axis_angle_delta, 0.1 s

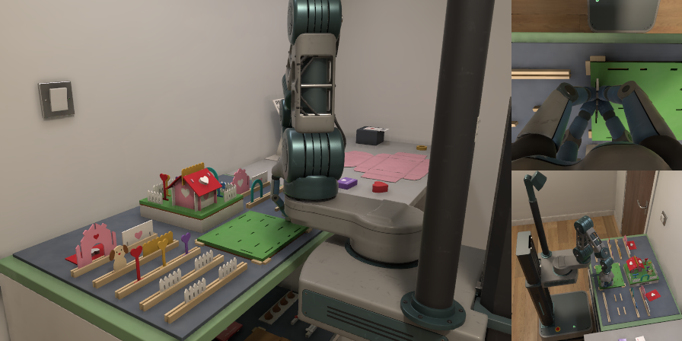R 366 -174 58, 0 1 -100, 70 71 1, 3, tips 0 -10 158, 12 0 157, 0 12 157, -11 0 157. Base. Camera -152 761 470, 54 -80 -27, -83 -56 0

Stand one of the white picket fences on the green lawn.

position: 0.0 0.0 -0.6; rotation: -0.99 -0.14 0.07 0.1; gripper: 0.0; thumb: 0.0 1.4 -0.8; index: -2.0 -0.1 -1.2; middle: 0.1 -1.9 -1.1; ring: 1.9 -0.1 -1.2
base: 0.0 0.0 0.0
